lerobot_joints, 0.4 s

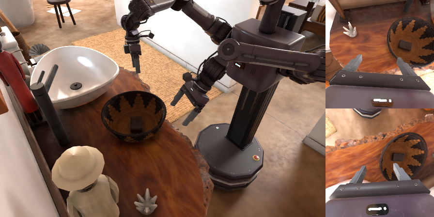R joints 138 39 -136 71 -81 47 136, 571 -323 1028, 9 22 -97, 36 91 23, 80. L joints 127 25 -109 94 -62 5 -35, 609 37 1024, 55 -18 -82, -31 -95 0, 104. Torso joints 599. Camera 1031 456 1598, -46 -57 -68, -78 62 1
{"right_j1.pos": 137.5, "right_j2.pos": 38.6, "right_j3.pos": -135.6, "right_j4.pos": 70.5, "right_j5.pos": -80.7, "right_j6.pos": 46.5, "right_j7.pos": 135.8, "right_grip.pos": 73, "left_j1.pos": 126.6, "left_j2.pos": 24.7, "left_j3.pos": -108.9, "left_j4.pos": 94.2, "left_j5.pos": -62.4, "left_j6.pos": 4.8, "left_j7.pos": -35.0, "left_grip.pos": 95, "t1.pos": 599.3}

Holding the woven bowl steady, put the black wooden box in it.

{"done": true}
